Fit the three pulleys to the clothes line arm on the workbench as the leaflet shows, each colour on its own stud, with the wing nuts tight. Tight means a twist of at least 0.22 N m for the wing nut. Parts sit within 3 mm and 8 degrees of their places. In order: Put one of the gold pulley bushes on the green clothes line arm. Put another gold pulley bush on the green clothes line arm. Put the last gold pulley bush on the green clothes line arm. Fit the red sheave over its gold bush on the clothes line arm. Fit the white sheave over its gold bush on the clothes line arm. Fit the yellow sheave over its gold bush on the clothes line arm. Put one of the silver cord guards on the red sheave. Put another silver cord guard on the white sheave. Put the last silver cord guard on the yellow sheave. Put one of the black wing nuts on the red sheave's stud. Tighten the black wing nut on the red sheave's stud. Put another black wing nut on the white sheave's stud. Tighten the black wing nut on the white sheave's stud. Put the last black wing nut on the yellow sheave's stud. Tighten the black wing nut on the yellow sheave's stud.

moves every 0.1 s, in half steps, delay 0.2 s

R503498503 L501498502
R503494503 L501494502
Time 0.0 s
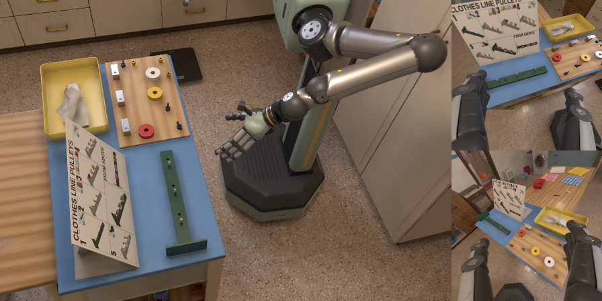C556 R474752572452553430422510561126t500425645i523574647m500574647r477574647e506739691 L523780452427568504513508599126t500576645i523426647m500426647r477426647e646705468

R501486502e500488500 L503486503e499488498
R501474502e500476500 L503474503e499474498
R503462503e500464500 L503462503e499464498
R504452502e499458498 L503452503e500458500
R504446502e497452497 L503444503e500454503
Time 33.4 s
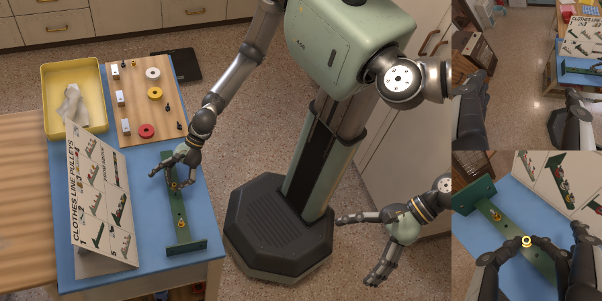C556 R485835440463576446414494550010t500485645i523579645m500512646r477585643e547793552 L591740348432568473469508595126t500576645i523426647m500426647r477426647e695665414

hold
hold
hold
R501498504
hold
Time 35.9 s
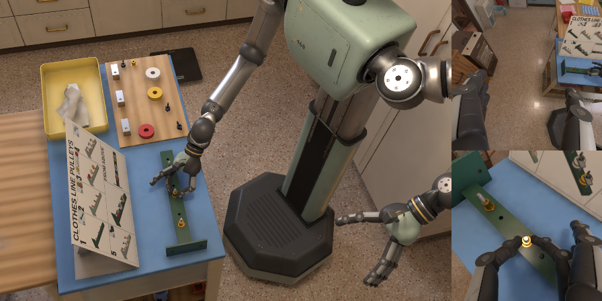C556 R486848440465576445414497550014t500483645i523579645m500515647r477585643e548793551 L591740348432568473470508595126t500576645i523426647m500426647r477426647e695665414

Rt500497500m500503500
Rt500492500i500508496m500508500r500506496
Rt500490500i500513492m500508500r500509494
Rt500493500i500517489r500510493
Rt500495500i500516489r500510493
Rt500499500i500512491r500509493
R501486502i500507494r500508493
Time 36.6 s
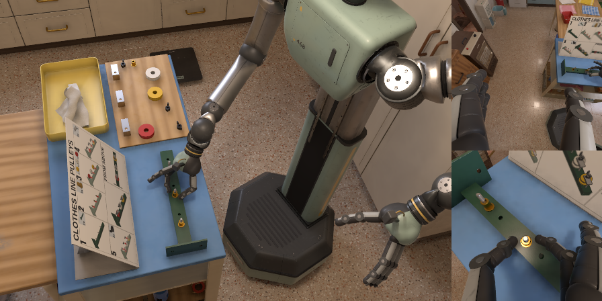C556 R486848440465576445414497550031t500474645i523595636m500522647r477594636e548793551 L591740348432568473470508595126t500576645i523426647m500426647r477426647e695665414

R501466502i500503497
R501442507t500501500
R499420514i500502498
R490424542500510500500r500501499e509498524
R481450575500522500500t500501500e511494548
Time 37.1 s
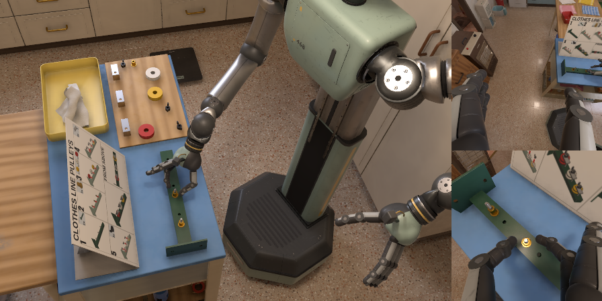C556 R485837441465576445414497551031t500474645i523598633m500523647r477602630e549793552 L591740348432568473470508595126t500576645i523426647m500426647r477426647e695665414

R473476597500528500500e516490564
R471490604498528501500i500502498e520486566
R469498605500528503500e520482566
R469498602500530503500e518480560
R471498601501530502500i500504497e518480555
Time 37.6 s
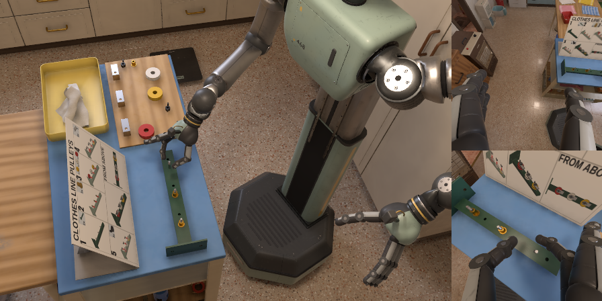C556 R479830465453576455428496569030t500475645i523596635m500523647r477602629e554790567 L591740348432568473470508595126t500576645i523426647m500426647r477426647e695665414

R468498603501528502500i500505496e522480552
R468498603500528503500e523480548
R469500605498530501500i500504496e524480542
R471498604500530500500i500504496e525480537
R469498602501528502500e522480531
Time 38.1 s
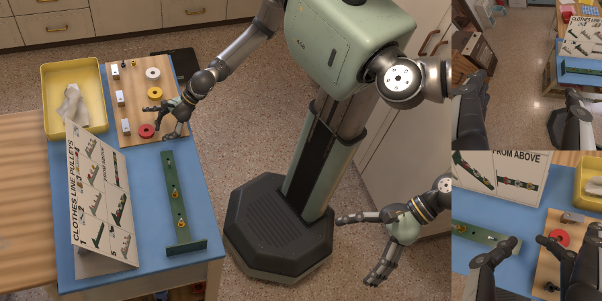C556 R469830496441575471452496588030t500475645i523599632m500523647r477602629e561785581 L591740348432568473470508595126t500576645i523426647m500426647r477426647e695665414

R468500603501528502500i500503498e523482528
R468500603501528502500e522484524
R468498603500530503500i500504496e521486519
R468498603500530503500t500499500i500502498m500501500e518488516
R469498602501528502500e516492510
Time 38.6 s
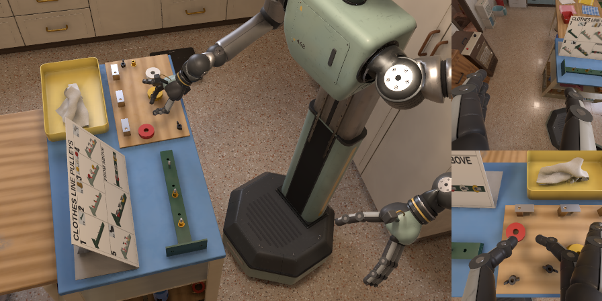C556 R461830524434575489478495597030t500475645i523601630m500523647r477602629e567780588 L591740348432568473470508595126t500576645i523426647m500426647r477426647e695665414

R469498602500528500500e512494506
R468500603500530500500e508496504
R466498602501530502500e506498501
R466498602501528502500e502500499
R466498602500528503500e497502497
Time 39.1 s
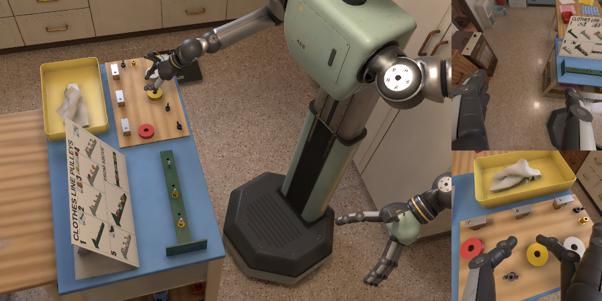C556 R454830549433574505502495600032t500474645i523602629m500524647r477602629e571778589 L591740348432568473469508595126t500576645i523426647m500426647r477426647e695665414

R468498603501530502500e492504496
R468498603501530502500e486506496
R468502598500528500500e481506495
R470506591500528500500e476506496
R478522572501522502500e479502499
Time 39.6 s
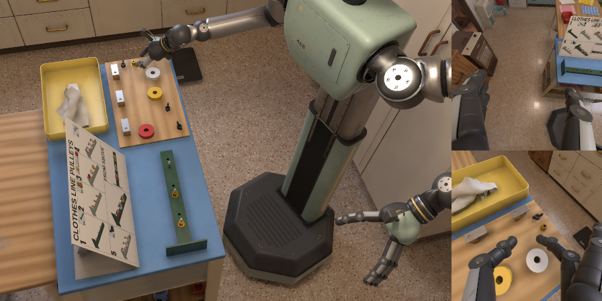C556 R445830577436574523528495596032t500474645i523602629m500524647r477602629e568780588 L591740348432568473470508595126t500576645i523426647m500426647r477426647e695665414

R487542544501512502500e484500500
R495548522e490500500
R498542507e492502499
R500528500e496502498
hold
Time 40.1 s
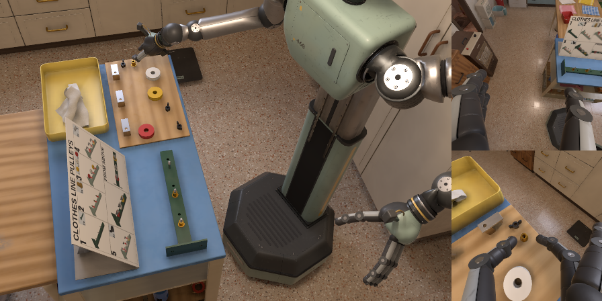C556 R442840588439573530538494592032t500474645i523602629m500524647r477602629e564781587 L591740348432568473470508595126t500576645i523426647m500426647r477426647e695665414

hold
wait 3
R502500499
hold
hold
R490512503
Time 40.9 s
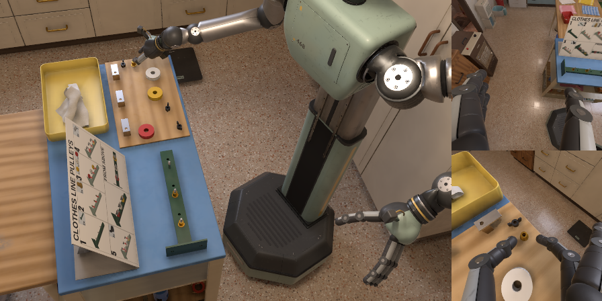C556 R442841588439573530538494592032t500474645i523602629m500524647r477602629e564781587 L591740348432568473470508595126t500576645i523426647m500426647r477426647e695665414

R479524506
R478532508
R479536506
R488536504e481504495
R496528501t500502500m500498500e489502499
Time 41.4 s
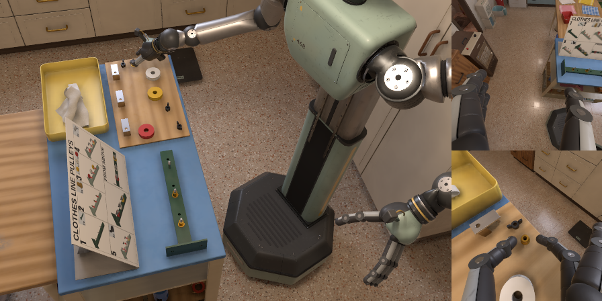C556 R438847589439573530538494592032t500474645i523602629m500524647r477602629e559782585 L591740348432568473470508595126t500576645i523426647m500426647r477426647e695665414

R501516502t500505500m500495500e496500498
R503506500
Rt500505500m500495500
Rt500505500m500495500
Rt500505500m500495500
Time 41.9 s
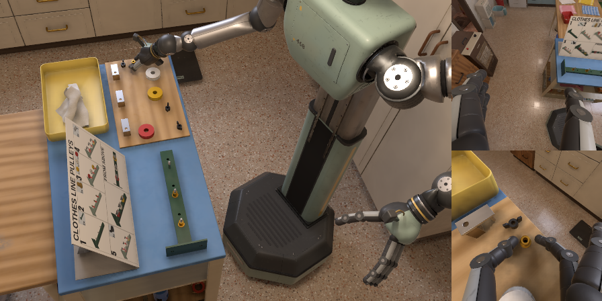C556 R437852589439573530538494592023t500479645i523602629m500519647r477602629e557782584 L591740348432568473470508595126t500576645i523426647m500426647r477426647e695665414

Rt500505500m500495500
Rt500505500m500495500
Rt500505500m500495500
Rt500502499m500496498
R501496502t500506497i500496503m500489495r500497503
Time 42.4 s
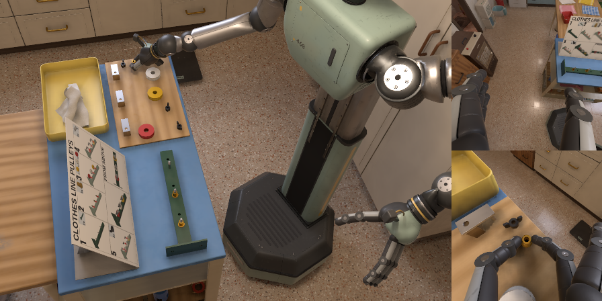C556 R437852589439573530538494592013t500484645i523602629m500514647r477602629e557782584 L591740348432568473470508595126t500576645i523426647m500426647r477426647e695665414

R501482502t500510495i500494505m500483492r500494505
R500462500t500511495i500494505m500483492r500494505
R502436499t500512495i500494505r500494505e513492513
R505416496i500494505r500494505e517492515
R511416476500492500500i500493505r500493505e522494511
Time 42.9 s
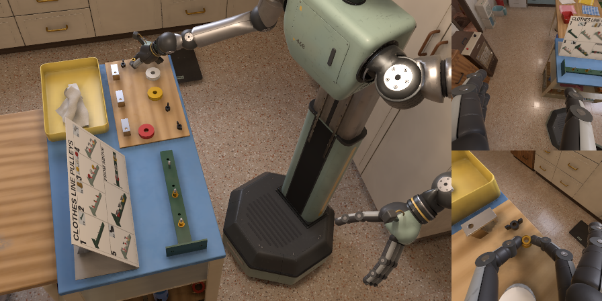C556 R437846589439573530538494592010t500485644i523597634m500512646r477597633e559782586 L591740348432568473470508595126t500576645i523426647m500426647r477426647e695665414

R519432451500484500500i500493504r500493505e527496504
R527460429500476500500i500493504r500493504e531496503
R533486414500472500500i500493504m500484493r500493504e529496505
R536498404500468500500i500493504r500493504e528494506
R536502401500468500500i500493504r500493504e522494505
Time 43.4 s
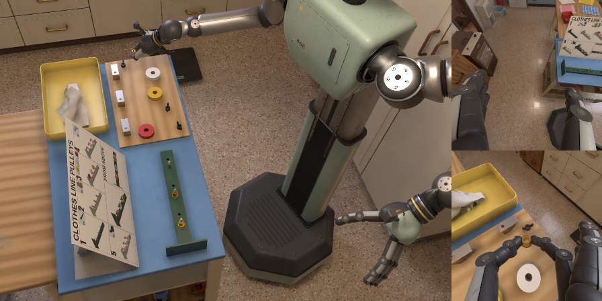C556 R442829574435573520522494597010t500485644i523587641m500512646r477587641e566780588 L591740348432568473469508595126t500576645i523426647m500426647r477426647e695665414

R537502403500468500500e518494506
R537502406500468500500e512496506
R537500403499466498500e508496504
R534500405499468498500e503498500
R534500405500468500500e497500500
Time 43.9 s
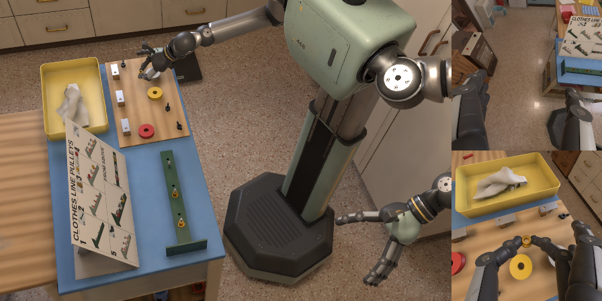C556 R452830547432573499492494599010t500485644i523580645m500512646r477580644e570779589 L591740348432568473469508595126t500576645i523426647m500426647r477426647e695665414

R534502405500468500500e494502499
R536502404500468500500e491504495
R536500404500468500500e488506492
R536500404499468498500e484510490
R534500403499468498500e479512486
